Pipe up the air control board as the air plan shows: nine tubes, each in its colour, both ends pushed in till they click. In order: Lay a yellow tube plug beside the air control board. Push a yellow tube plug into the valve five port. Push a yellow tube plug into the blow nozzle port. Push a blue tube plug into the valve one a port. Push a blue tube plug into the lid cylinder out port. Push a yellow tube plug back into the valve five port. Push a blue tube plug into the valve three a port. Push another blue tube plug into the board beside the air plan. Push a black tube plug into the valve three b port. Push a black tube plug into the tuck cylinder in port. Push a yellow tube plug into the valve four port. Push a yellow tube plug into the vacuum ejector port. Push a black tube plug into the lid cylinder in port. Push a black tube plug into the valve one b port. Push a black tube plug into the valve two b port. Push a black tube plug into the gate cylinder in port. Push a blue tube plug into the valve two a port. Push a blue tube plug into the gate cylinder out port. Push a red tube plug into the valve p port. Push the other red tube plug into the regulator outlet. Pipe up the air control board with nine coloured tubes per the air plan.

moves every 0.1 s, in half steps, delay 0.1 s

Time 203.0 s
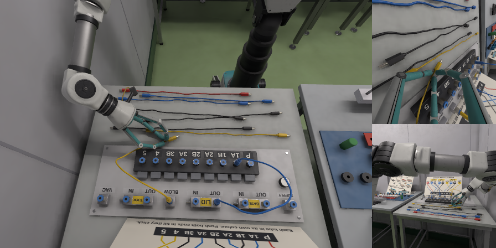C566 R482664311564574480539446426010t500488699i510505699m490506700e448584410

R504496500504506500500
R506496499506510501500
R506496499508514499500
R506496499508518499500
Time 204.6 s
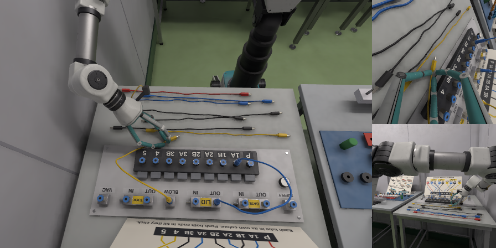C566 R483664310556578472508461408010t500488699i510505699m489506699e447581415

hold
Rm500500501
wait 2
R502498504500498498500
R499498506500494498500t500499500m499500500
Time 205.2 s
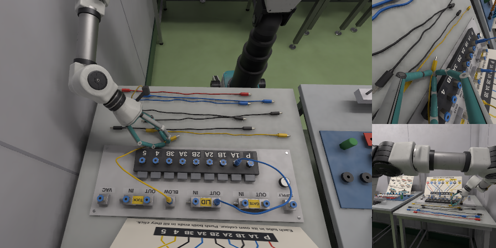C566 R483664310556578472508461408009t500489699i510505699m490506700e447581415

R499500510498490496500
R497500512498486496500t500498501
R496500514499486494500
R497500512499486494500t500497501
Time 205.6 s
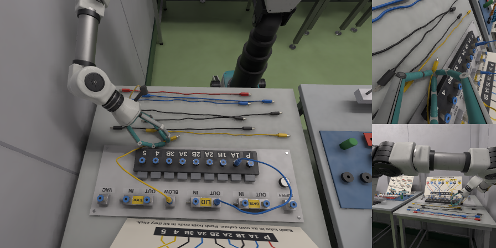C566 R483664311560576475513460409009t500490699i510505699m490506700e448582414

R497500512499488494500t500497501
R497500512499488494500
R497500510498490496500t500496501
hold
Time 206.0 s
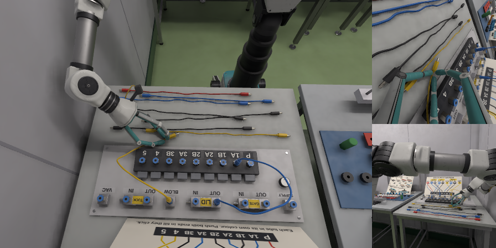C566 R482664313564574478517459410009t500489699i510505699m490506700e448583412

hold
hold
Rt500495502
hold
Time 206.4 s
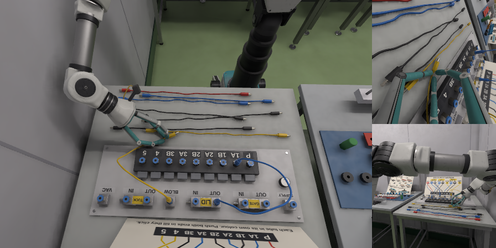C566 R482664314565573480519458411009t500490699i510505699m490506700e448583412

R502496502
Rt500494501
R502498502
Rt500495501
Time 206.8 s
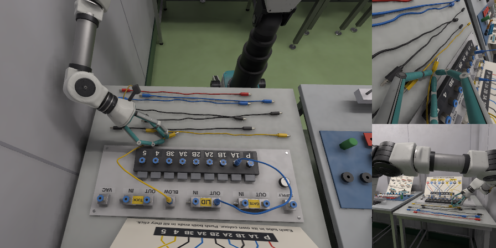C566 R482664314565573480519458411010t500488699i510505699m490506700e448583412

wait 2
R502498502
R502496502
R500496502500494500500t500497502
R498498502498488498500
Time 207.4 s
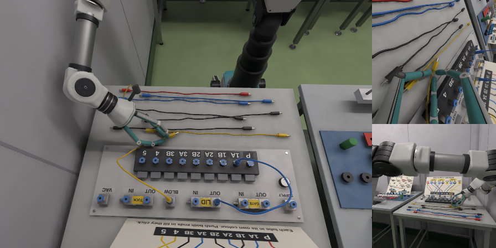C566 R482664314565573480520458411011t500487700i510505699m490506700e448583412

R496500500498484498500
R496502500498482498500
R498504500t500498500
R498504500
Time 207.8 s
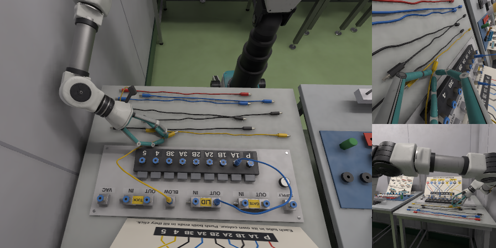C566 R481664314568572486527457414011t500488700i510505699m490506700e449586407

hold
hold
hold
R502504502t500504500i496498500m505498500
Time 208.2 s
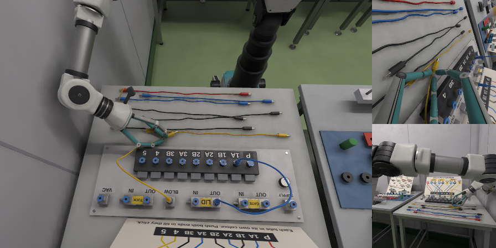C566 R481664314568572486528457414010t500488699i510505699m490506700e450586407

R502508502t500505500
R502508502t500505500i496498500m505497500
Rt500504500i496498500m505496499
Rt500504500m505496499
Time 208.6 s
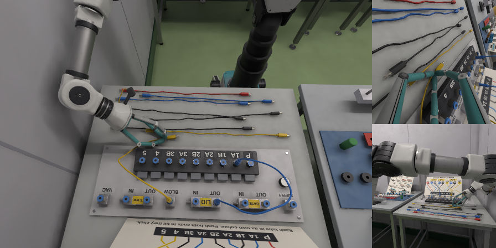C566 R481665314568572486528457414001t500494699i506504699m493505700e450586407

Rt500504500i496497500m506495499
Rt500505500i495496499
Rt500505500i494496499m502497499
Rt500502499i497497498m504496498
